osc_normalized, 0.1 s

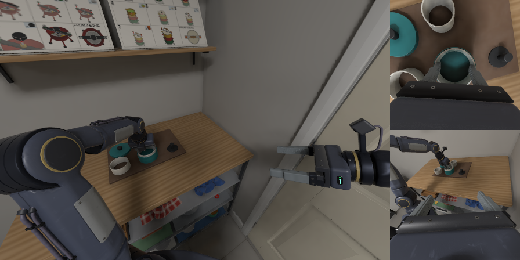R 346 -153 282, 32 84 -43, 90 -41 -14, 110. L 489 388 61, 31 13 -94, 40 -92 0, 70. Base. Camera 57 20 562, 79 18 -59, 23 -97 0

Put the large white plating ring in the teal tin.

[0.000, 0.000, 0.000, 0.000, 0.000, 0.000, -1.00, 0.001, 0.000, -0.018, 0.007, 0.003, 0.000, -0.41, 0.000, 0.000, 0.000]
